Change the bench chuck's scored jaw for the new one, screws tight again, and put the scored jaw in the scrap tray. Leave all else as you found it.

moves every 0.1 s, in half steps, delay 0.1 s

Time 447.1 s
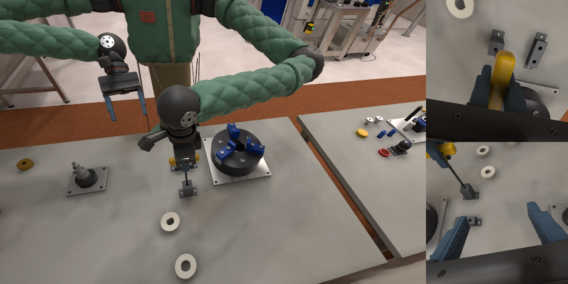C550 R446605360530562428407500462080e306553394 L491618326501600501477499597017e587576407

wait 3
L503496502
hold
L502498504
hold
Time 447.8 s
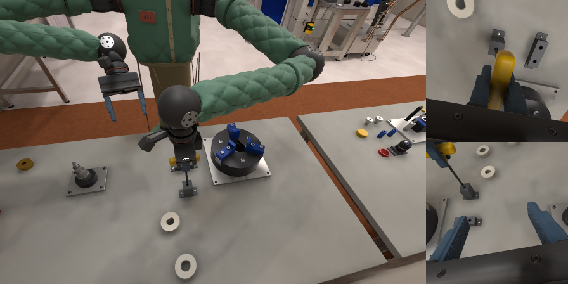C550 R446605360530562428407500462080e306553394 L491618326501600501477499597017e587576407

hold
hold
L501500503499500502500
L501506503
L502508501
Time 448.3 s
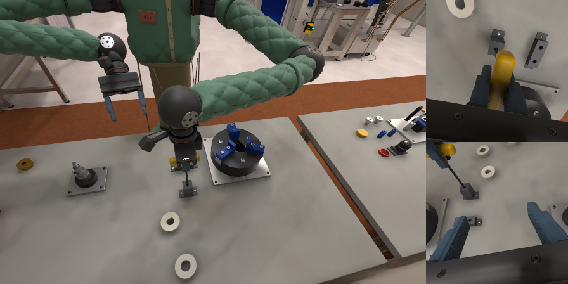C550 R446605360530562428407500462080e306553394 L492619326500600501477499597017e588576407

L502508501
L501508503497500501500
L501508503
L501508503
